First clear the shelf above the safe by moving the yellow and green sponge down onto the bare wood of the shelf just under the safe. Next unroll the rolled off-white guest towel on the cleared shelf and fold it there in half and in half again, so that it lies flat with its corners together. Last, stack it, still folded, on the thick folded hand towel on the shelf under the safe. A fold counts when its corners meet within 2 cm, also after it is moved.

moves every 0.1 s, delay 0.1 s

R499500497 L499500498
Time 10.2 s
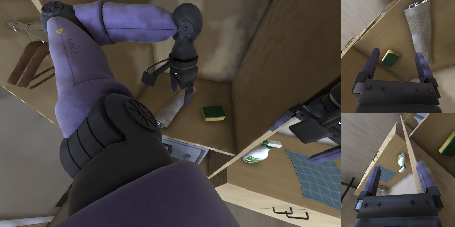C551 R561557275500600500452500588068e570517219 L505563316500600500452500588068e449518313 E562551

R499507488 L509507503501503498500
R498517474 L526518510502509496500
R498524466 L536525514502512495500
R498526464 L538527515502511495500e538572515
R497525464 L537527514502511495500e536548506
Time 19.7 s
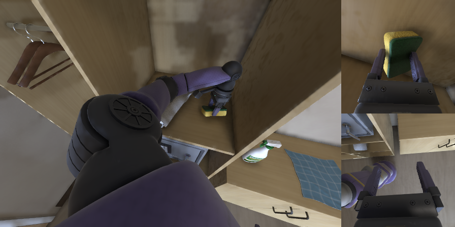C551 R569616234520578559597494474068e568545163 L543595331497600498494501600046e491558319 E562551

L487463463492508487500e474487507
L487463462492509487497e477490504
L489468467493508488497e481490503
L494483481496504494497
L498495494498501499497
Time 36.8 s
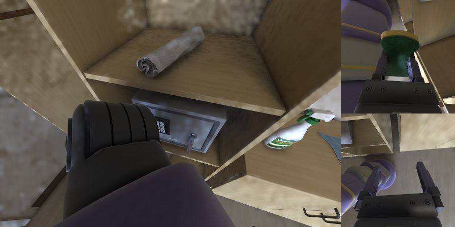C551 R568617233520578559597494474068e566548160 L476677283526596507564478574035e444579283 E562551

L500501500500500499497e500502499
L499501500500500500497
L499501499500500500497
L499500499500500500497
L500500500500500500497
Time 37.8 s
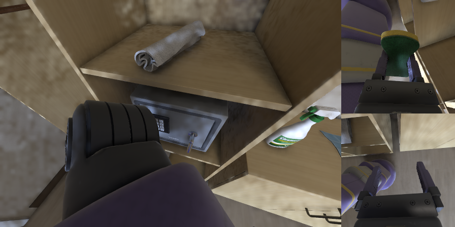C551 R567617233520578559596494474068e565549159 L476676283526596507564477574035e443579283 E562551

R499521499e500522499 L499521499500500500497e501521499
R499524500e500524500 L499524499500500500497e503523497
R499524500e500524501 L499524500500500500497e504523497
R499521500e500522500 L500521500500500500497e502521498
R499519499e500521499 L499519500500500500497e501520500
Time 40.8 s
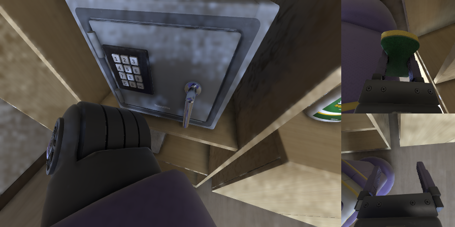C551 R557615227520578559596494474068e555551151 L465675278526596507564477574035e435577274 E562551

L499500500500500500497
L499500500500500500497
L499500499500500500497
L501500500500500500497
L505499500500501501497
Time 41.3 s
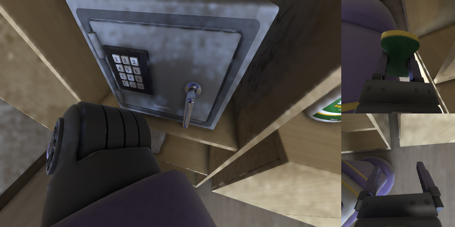C551 R557616227520578559596494474068e555552151 L465675278526596508564477574035e435577274 E562551

L510498501501504503497e503501508
L515495502501506506497e504502507
L518492504502507507497e504502504
L517490505502509508497e502503496
L515487506503511509497e500504486
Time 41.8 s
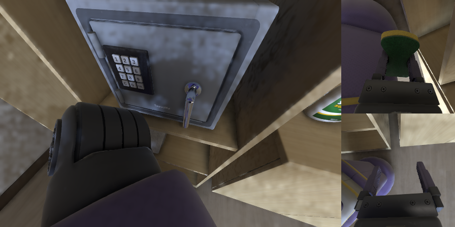C551 R557616227520578559596494474068e555552151 L473673279517598508573482566035e437577277 E562551

R499500499 L511483507503513510497e499505476
L505481507504514511497e500505466
L500479507505514510497e502504460
L495478507506514509497e504501458
L491480505506513509497e505499461
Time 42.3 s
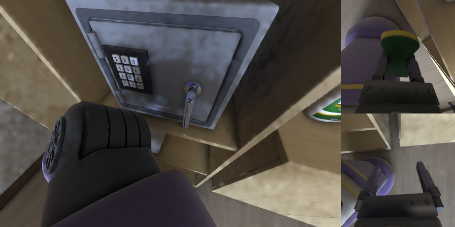C551 R557616227520578559596494474068e555552151 L477663283502599511588493547035e436579262 E562551

L490484503505510507497e505498468
L492489501504507504497e504498478
L495494500503503502497e503499488
L498498501501501501497e502500496
L499500501500500501497e502501500
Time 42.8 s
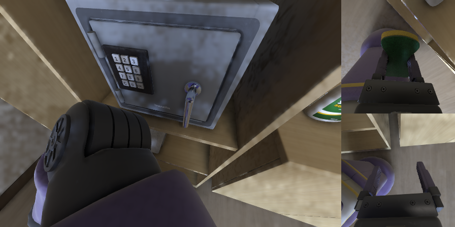C551 R557615227520578559596494474068e555552151 L473655284494598520595500532035e438578248 E562551

L500500500500500500497
L500500499500500500497
L506500503500503500497
L524501513500509500497
L540501521500513499497
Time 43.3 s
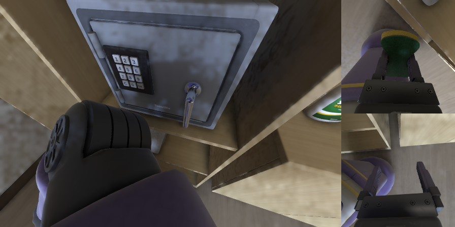C551 R557616227520578559596494474068e555552151 L476656286494598520596500528035e439579249 E562551

L545501523500515499497
L544501523501516500497e527519526
L543501523501515500497e530517525
L541502522500513499497e530513526
L536504521500510499497e530510523
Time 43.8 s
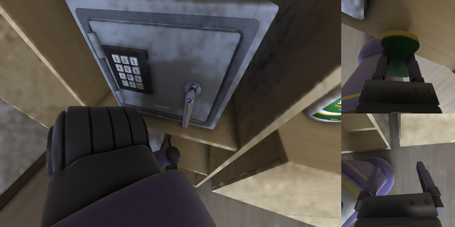C551 R557616227520578559596494474068e555552151 L498656297499598521600501503035e452589263 E562551

L530506521500506499497
L526509520500502499497
L519508516500500499497
L509504508500500500497
L502500502500500500497
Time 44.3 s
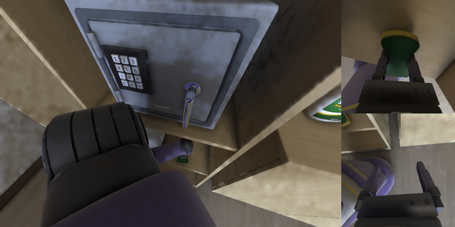C551 R557615227520578559596494474068e555552151 L514660308502598521600500493035e467593274 E562551

L499499500500500499497
L499499500500500499497
L499500500500500500497
L499500500500500500497
L500501500500500500497
L500505502500500500497
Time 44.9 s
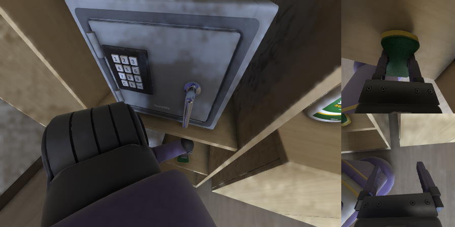C551 R557616227520578559596494474068e555552151 L515661309502598521600500492035e468593274 E562551

L500508504500500500497
L501509505500500500497
L500508504
hold
hold
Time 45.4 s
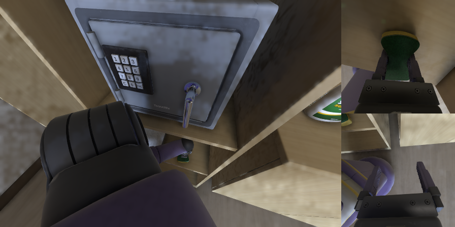C551 R557616227520578559596494474068e555552151 L515665311502598521600500492035e471593276 E562551

L500500500501500500533
hold
hold
L499500500
hold
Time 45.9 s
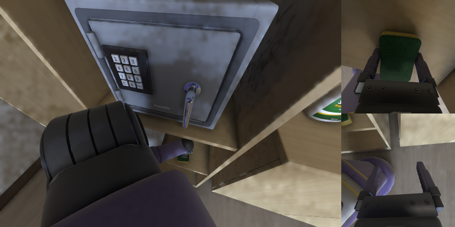C551 R557616227520578559596494474068e555552151 L516665311501598521600500492068e471593276 E562551

hold
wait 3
L500500501
hold
hold
L499490499
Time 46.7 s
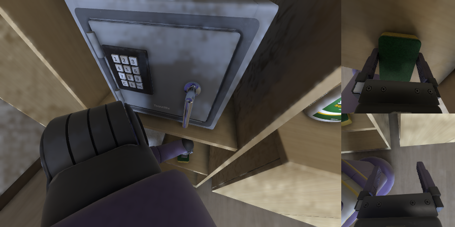C551 R557616227520578559596494474068e555552151 L516665311502598521600500492068e472593276 E562551

L498480498
L493479494
L486482488500499500500
L474487479501498500500e472497481
L463491472502498500500e464493473
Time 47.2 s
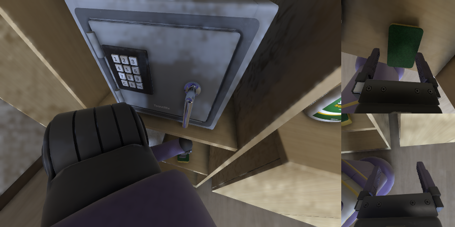C551 R557616227520578559596494474068e555552151 L511656307502598522600500493068e464592274 E562551

L457493470502496500500e462488472
L455496472502494500500e464484472
L453499475503491500500
L451501478503489501500
L450502479503488501500
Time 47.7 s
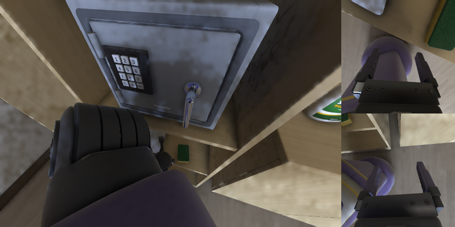C551 R557616227520578559596494474068e555552151 L490654293500597526600499503068e444585259 E562551

L450502480504488501500
L450501480504488501500e485476470
L449501479503488501500
L450502479503488501500
L454502481503488501500
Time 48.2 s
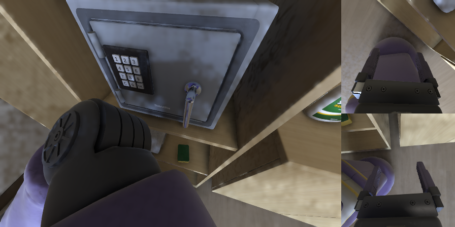C551 R557616227520578559596494474068e555552151 L460655281491594531596500528068e434571243 E562551

L471501488502493501500
hold
hold
hold
hold
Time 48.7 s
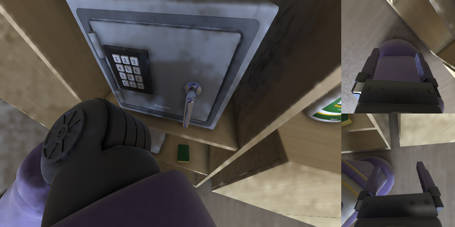C551 R557616227520578559596494474068e555552151 L450655277487594533593500536068e432566238 E562551

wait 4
R499498500
R499495500e499497500 L500497501e499498501
R499492501e499493500 L500492501e497493503
R499488501e498489500 L500489500e496489505
R499484500e498485500 L500485500e496486505
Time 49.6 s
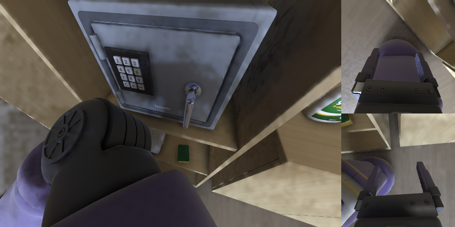C551 R557615228520578559596494474068e555552151 L450655277487594533593500536068e432566239 E562551

R499481500e498482499 L499481500e495483504
R500477500e498480499 L499478500e494480504
R500474500e498478498 L500475501e493478504
R499476500500500499500e498479499 L499477500e494479504
R499478500e498480499 L499479500e496480503
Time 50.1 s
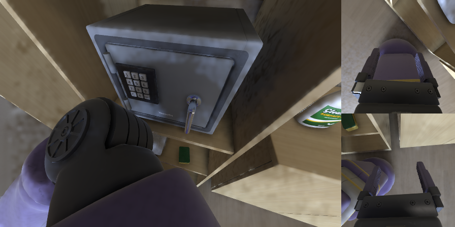C551 R560614229520578559596494474068e556552152 L453654278487594533593500536068e431566242 E562551

R499479500e498480500 L499480500e497481503
R499478500e498479500 L500479500e496480503
R499478500e499479500 L500479500e496480502
R499480500e499480500 L499480500e497481502
R499480500e498480500 L499480500e497481502
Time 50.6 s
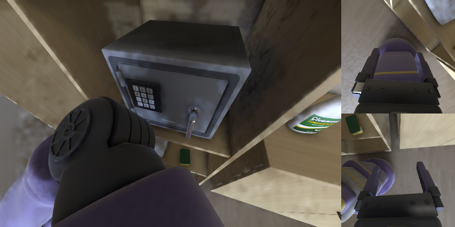C551 R562614230521578559596494474068e558552153 L455654279487594533593500536068e431567245 E562551

R499478500e498479500 L499479500e497480502
R499479500e499479500 L499480500e497481502
R499481500e499481500 L499481500e498482502
R499480500e498481500 L499480500e497481502
R499479500e499480500 L499480500e497481503
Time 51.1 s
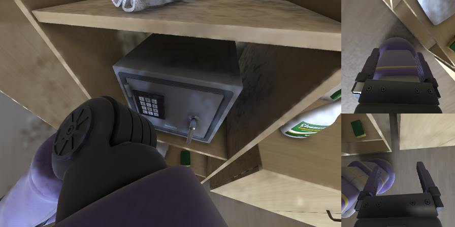C551 R564614231521578559596494474068e559552154 L457654281487594533593500536068e432567247 E562551

R500480500e499481500 L499481500e498482502
R499481501e499482500 L499482500e498482502
R499480500e499481500 L499480500e498481502
R499480500e499480500 L499480500e498481502
R499480500e499480500 L499480500e498481503
